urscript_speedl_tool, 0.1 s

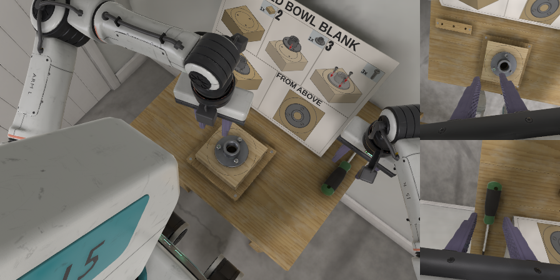R 295 777 209, 0 100 0, -76 0 65, 54. L -22 650 265, -2 100 4, 93 4 -36, 40. Base. Camera 1641, -5 94 34, 100 5 0

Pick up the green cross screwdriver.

speedl(in_tool([-0.005, -0.005, 0.024, 0.00, 0.00, 0.00]), a=5) # right
rq_move(148) # right
speedl(in_tool([0.000, -0.005, -0.044, -0.03, -0.04, -0.67]), a=5) # left
rq_move(170) # left
set_base([0.000, 0.000, 0.00])
